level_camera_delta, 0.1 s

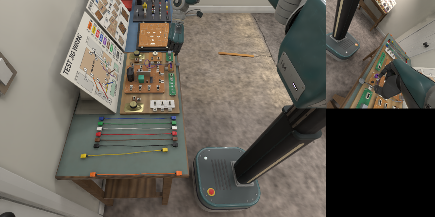R 75 666 831, -15 99 3, 1 3 -100, 14, tips 15 26 125, 15 67 126, 6 43 74, -10 40 66, -21 39 59. Base. Camera 1550, 1 82 57, 100 -1 0

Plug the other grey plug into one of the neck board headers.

R508519502504499498500t500500500i500500500m500500500r500500499l500500499 B500500500
